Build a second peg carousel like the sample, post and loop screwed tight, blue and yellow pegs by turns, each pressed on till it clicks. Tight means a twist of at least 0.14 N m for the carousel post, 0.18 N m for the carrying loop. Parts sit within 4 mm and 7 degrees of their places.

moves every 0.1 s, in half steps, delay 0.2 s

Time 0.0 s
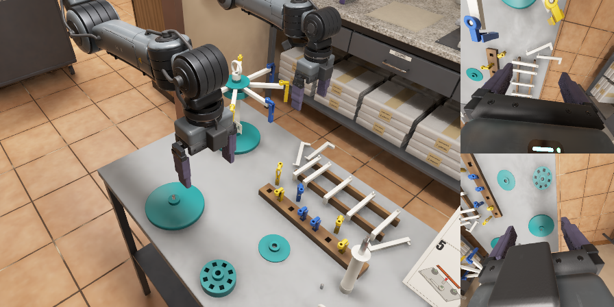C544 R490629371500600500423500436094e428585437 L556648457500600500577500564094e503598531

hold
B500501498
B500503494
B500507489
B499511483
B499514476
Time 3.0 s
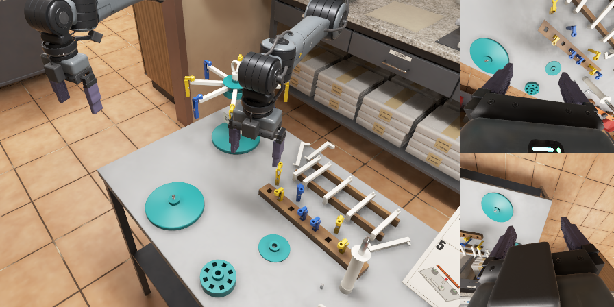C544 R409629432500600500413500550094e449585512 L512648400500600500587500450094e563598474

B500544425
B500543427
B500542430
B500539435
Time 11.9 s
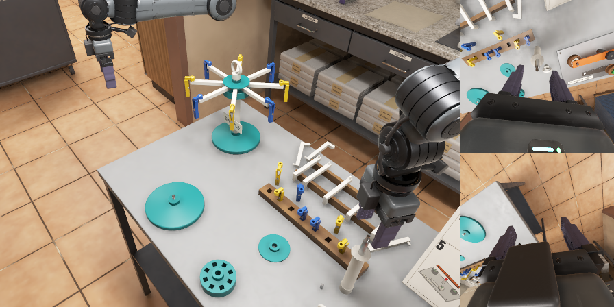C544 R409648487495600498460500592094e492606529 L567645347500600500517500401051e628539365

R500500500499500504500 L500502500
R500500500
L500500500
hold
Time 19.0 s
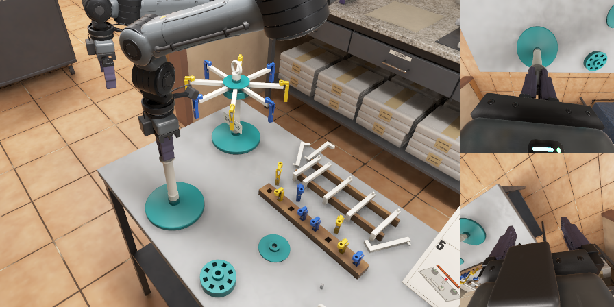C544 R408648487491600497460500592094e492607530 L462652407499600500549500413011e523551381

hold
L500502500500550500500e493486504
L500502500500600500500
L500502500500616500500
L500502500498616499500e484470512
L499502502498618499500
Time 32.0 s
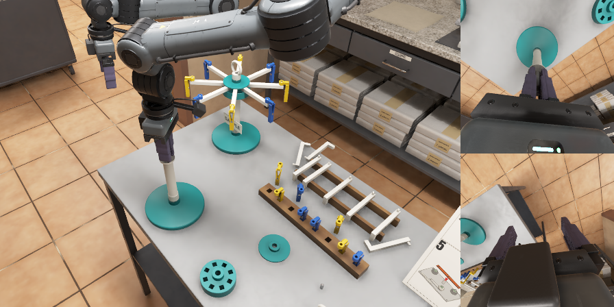C544 R408648487491600497460500592094e493606530 L462653406500600500475500403011e525558381

L500500500498610499500
L500500500498610499500
L500500500498612499500
L500500500498612499500
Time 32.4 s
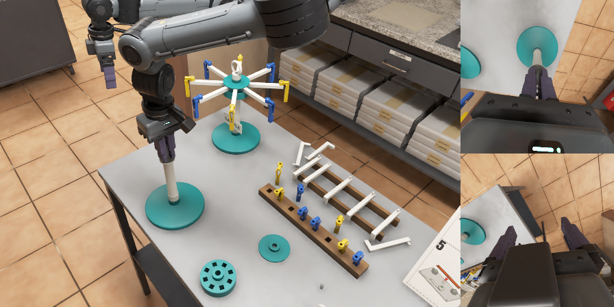C544 R408648487491600497460500592094e493607530 L462654407500600500412500453011e523553381

L500500500498612501500e488468505
L500500500498612501500
L500500500498610501500
L500500500498610501500
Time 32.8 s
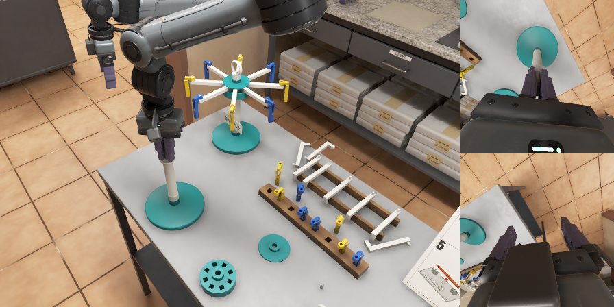C544 R408648487491600497460500592094e493607530 L462654407500600500403500525011e522548382

L500500500499612502500e489466509
L500500500499612502500
L500500500498612501500e491478510
L500500500499610502500e498492501
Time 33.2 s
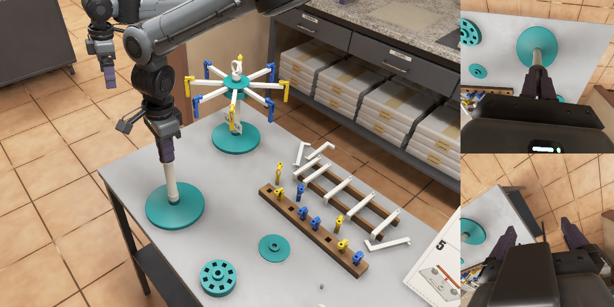C544 R408648487491600497460500592094e493607530 L462654407500600500464500593011e518540384

L500500500499610502500e501498498
L500500500499612502500e501502496
L500500500499612502500e501502496
L500500500500610500500e500500500
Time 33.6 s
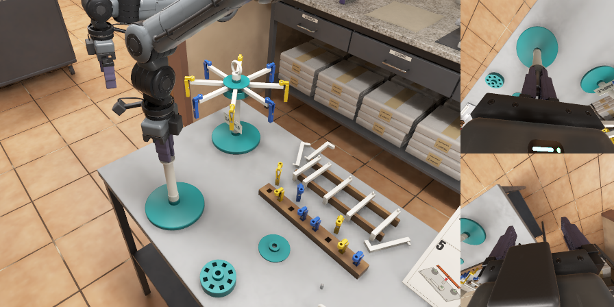C544 R408648487491600497460500592094e493607530 L462654407500600500546500589011e518539385

L500500500500610500500e502500501
L502500501500612500500
L500500500500612500500
L502500501500612500500
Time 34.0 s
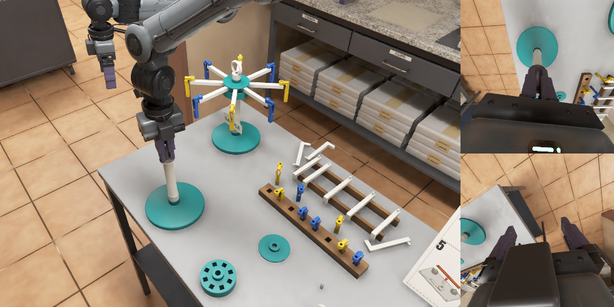C544 R408648487491600497460500592094e493606530 L462654407500600500597500525011e517538386

L500500500500604500515
L500500500500564500509
L502500501500522500500
hold
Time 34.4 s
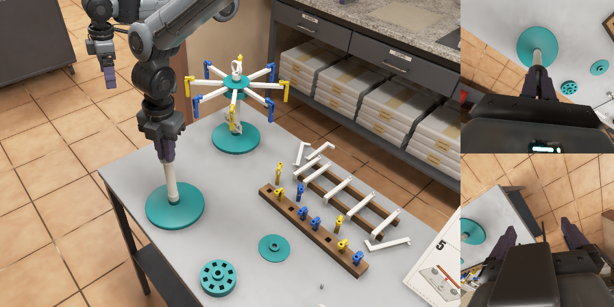C544 R408648487491600497460500592094e493607530 L462654407500600500586500449011e515533389

hold
hold
L498500499500492500500
L498500499500454500500
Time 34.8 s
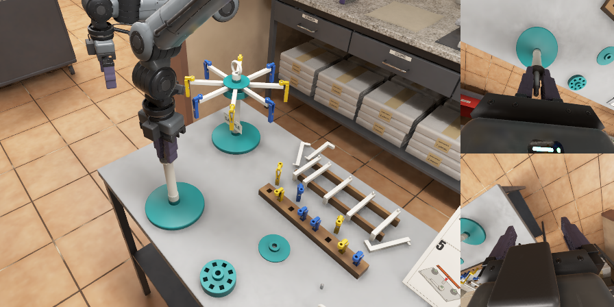C544 R408648487491600497460500592094e493607530 L463654407500600500584500446020e515533389

L500500500500412500500
L502500501500392500500
L500500500500388500500
L500500500500390500500
